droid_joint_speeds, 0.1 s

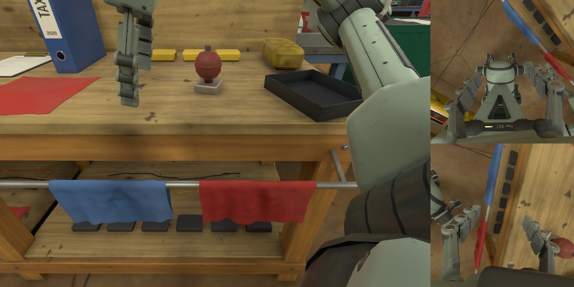R joints 114 57 -71 122 103 -107 19, 449 -209 999, 37 0 -93, 69 -67 28, 83. L joints 152 6 -119 74 -28 96 -115, 455 -30 1103, 1 1 -100, 18 -98 -1, 84. Torso joints 230. Camera 130 -62 1107, 58 -58 -58, -70 -71 0

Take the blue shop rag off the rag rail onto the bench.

[0.15, -0.15, -0.36, -0.32, 0.29, -0.02, -0.06, 0.62, -0.28, -0.18, -0.34, -0.19, -0.08, -0.30, 0.34, 0.62, 0.003]
